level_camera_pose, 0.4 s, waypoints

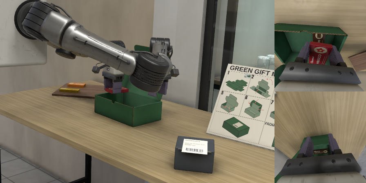R 94 370 1531, 0 100 0, -72 0 -69, 46. L -88 411 1720, -1 100 0, -60 0 80, 56. Base. Camera 532, 1 24 97, 100 -4 0
R524593633500600500428500431046 L478603680499600500440500580056 B500500500

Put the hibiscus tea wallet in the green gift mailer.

L494603665500600500431501573052
